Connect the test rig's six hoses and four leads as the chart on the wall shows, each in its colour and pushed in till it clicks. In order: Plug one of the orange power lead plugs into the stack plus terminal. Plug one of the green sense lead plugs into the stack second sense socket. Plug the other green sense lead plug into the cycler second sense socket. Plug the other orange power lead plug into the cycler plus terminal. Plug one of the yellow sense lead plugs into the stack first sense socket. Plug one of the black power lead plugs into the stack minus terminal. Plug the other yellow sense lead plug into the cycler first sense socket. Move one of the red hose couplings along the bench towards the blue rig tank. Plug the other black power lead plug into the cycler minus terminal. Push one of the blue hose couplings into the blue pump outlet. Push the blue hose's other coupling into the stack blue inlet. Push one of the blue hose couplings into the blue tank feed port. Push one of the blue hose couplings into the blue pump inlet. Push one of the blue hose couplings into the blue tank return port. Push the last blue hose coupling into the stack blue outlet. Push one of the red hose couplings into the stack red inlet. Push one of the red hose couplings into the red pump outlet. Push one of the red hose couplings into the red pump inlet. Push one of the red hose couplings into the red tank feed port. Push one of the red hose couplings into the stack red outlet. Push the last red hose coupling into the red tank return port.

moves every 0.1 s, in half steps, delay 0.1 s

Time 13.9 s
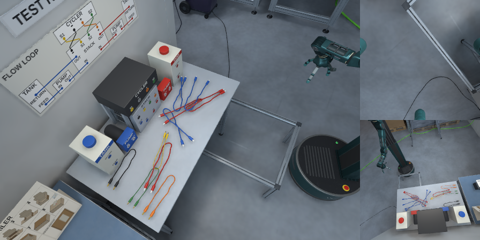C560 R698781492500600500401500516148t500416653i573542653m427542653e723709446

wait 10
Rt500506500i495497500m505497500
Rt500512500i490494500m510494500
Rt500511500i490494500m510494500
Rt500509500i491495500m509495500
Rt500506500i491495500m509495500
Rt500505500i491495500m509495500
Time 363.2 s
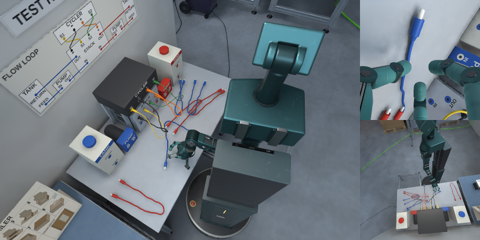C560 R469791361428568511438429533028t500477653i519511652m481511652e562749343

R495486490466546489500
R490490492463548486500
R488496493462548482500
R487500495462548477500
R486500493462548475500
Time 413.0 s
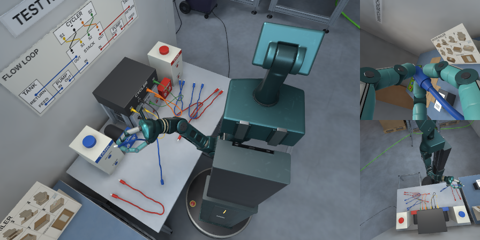C560 R432687331410509457508600504013t500484650i512507650m487507650e530747350

Rt499505498i474495484m530491479
Rt499505498i474495484m530491479
Rt499505498i474495484m530491479
Rt499505498i474495484m530491479
Rt499505498i474495484m530491479
Rt499505498i474495485m530491479
Rt499505498i474495485m530491479
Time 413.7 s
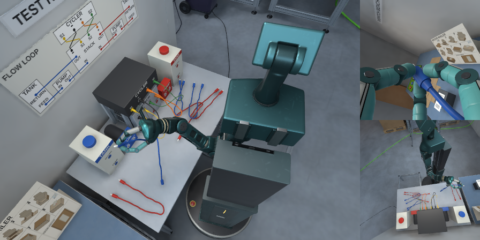C560 R432687331410509457508600504013t500484650i512507650m487507650e530747350

Rt499505498i474495485m530491479
Rt499505498i474495485m530491479
Rt499505498i474495485m530491479
Rt499505498i474495485m530491479
Rt499505498i474495485m530491479
Rt499505498i474495485m530491479
Rt499505498i474495485m530491479
Rt499505498i474495485m530491479
Rt499505498i474495485m530491479
Rt499505498i474495485m530491479
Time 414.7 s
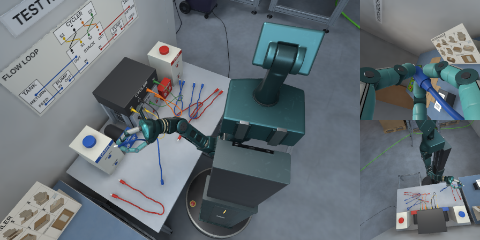C560 R432687331410509457508600504013t500484650i512507650m487507650e530747350

Rt499505498i474495485m530491479
Rt499505498i474495485m530491479
Rt499505498i474495485m530491479
Rt499505498i474495485m530491479
Rt499505498i474495485m530491479
Rt499505498i474495485m530491479
Rt499505498i474495485m530491479
R501500503t499505498i474495485m530491479 B499500500
R500500504t499505498i474495485m530491479 B498500500
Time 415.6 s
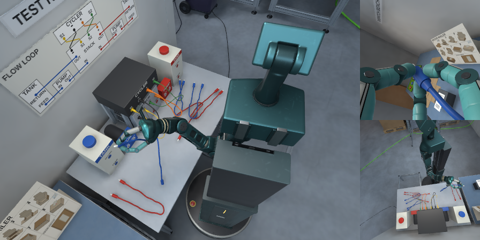C560 R432687331410509457508600504013t500484650i512507650m487507650e530747350

R502500507t499505498i474495485m530491479 B497500500
R502500507t499505498i474495485m530491479 B496500500
R502500507t499505498i474495485m530491479 B495500500
R503500510t499505498i474495485m530491479 B494500500
R504500512t499505498i474495485m530491479 B494500500
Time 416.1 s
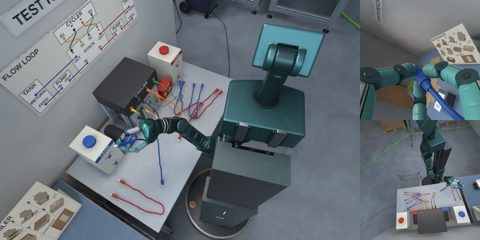C560 R432687331410509457508600504013t500484650i512507650m487507650e530747349

R503500514t499505498i474495485m530491479 B494500500
R503500514t499505498i474495485m530492479 B493500500
R504500517t499505498i474495485m530492479 B491500500
R504500517t498505498i474495485m530492479 B491500500
R504500517t498505498i474495485m530492479 B490500500
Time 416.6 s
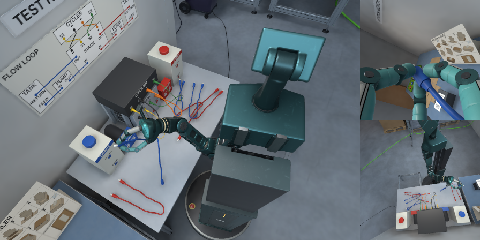C560 R432687331410509457508600504013t500484650i512507650m487507650e529747346

R506500519t498505498i474495485m530492479 B490500500
R506498524t498505498i474495485m530492479 B489500499
R506500524t498505498i474495485m530492479 B488500499
R506500524t498505498i474495485m530492479 B487500500
R504500523t498505497i474495485m530492479 B487500500
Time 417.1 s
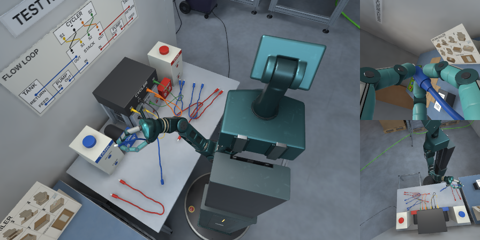C560 R432687332410509457508600504013t500484650i512507650m487507650e528747343

R505500525t498505497i474495485m530492479 B487500500
R507500528t498505498i474495485m530492479 B486500500
R509500529t498505498i474495485m530492479 B486500500
R509500529t498505498i474495485m530492479 B485500500
R509500529t498505498i474495485m530492479 B485500500
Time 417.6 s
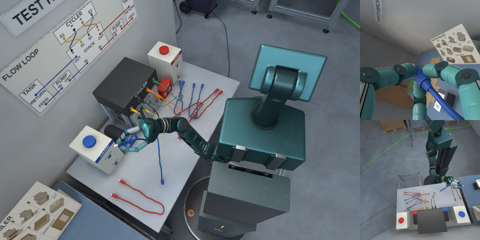C560 R432687332410509457508600504013t500484650i512507650m488507650e527747338

R508500531t498505498i474495485m530492479 B484500500
R508500531t498505498i474495485m530492479 B484500500
R507500533t498505498i474495485m530492479 B484500499
R507500533t498505498i474495485m530492479 B483500499
R509498533t498505498i474495485m530492479 B483500500
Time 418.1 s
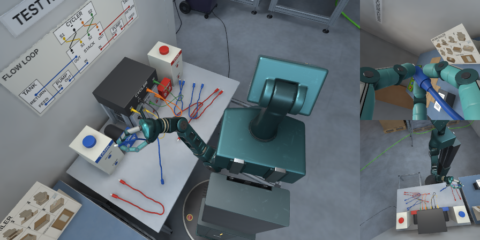C560 R432687332410509457508600504013t500484650i512507650m488507650e525746334

R509498533t498505498i474495485m530492479 B483500500
R509500533t498505498i474495485m530492479 B483500500
R508502535t498505498i474495485m530492479 B482500500
R508500535t498505498i474495485m530492479 B482500500
R509500533t498505498i474495485m530492479 B482500500
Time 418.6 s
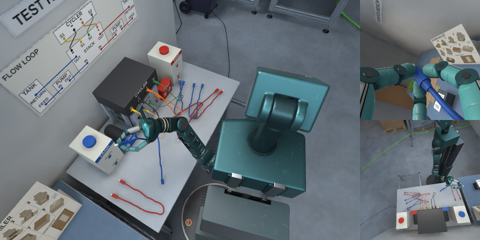C560 R432687332410509457508600504013t500484650i512507650m488507650e522745329

R510500536t498505498i475495485m530492480 B482500500
R510500536t498506498i475495485m530492480 B481500500
R510498536t498506498i475495486m530492480 B481500499
R509500533t498506498i475495486m530492480 B482500499
R508500535t498505498i474495486m530492480 B482500500
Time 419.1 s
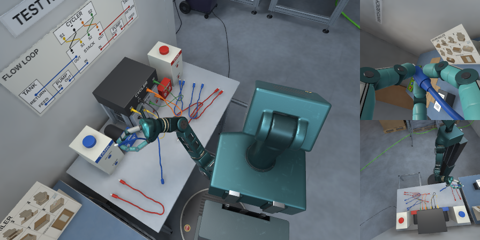C560 R432687332410509457508600504013t500484650i512507650m488507650e520744324

R508500535t498505498i474495486m530492480 B482500500
R510500536t498505497i474495485m530492479 B482500500
R508500535t498506498i474495485m530492480 B483500500
R509498533t498506498i474495485m530492480 B483500500
R509500533t498505498i474495485m530492480 B483500500
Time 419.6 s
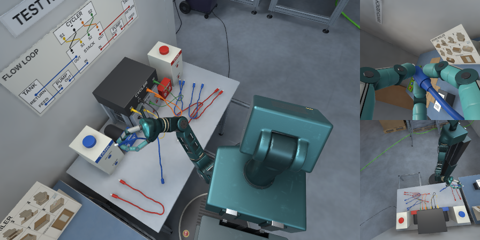C560 R432687332410509457508600504013t500484650i512507650m488507650e517743320

R510500531t498506498i474495485m530492480 B483500500
R509500533t498506497i474495485m530492480 B483500500
R508498531t498506497i474495485m530492480 B484500500
R508500531t498506497i474495485m530492480 B484500499
R508500531t498505498i474495485m530492480 B485500499
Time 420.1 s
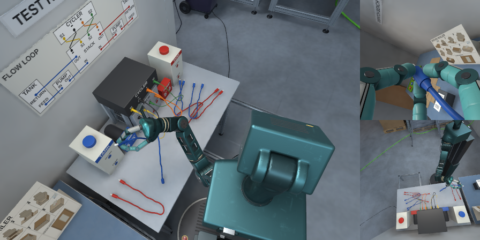C560 R432687332410509457508600504013t500484650i512507650m488507650e515741316

R508500531t498505498i474495485m530492480 B485500500
R507500528t498505498i474495485m530492480 B485500500
R507498526t498506498i474495485m530492480 B486500500
R508500524t498506498i474495485m530492480 B487500500
R507500526t498506497i474495485m530492480 B487500500
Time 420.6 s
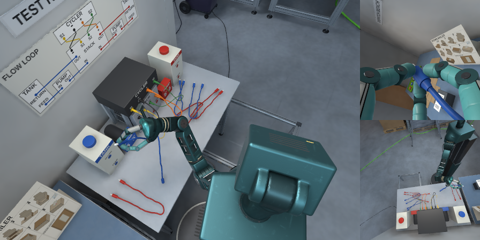C560 R432687333410509457508600504013t500484650i512507650m488507650e513739313

R507500526t498506497i474495485m530492480 B487500500
R506500524t498506497i474495485m530492480 B488500500
R505500521t498505498i474494485m530493480 B489500500
R506500519t498505498i474494485m530493480 B490500500
R506500519t498506498i474494485m530493480 B490500500
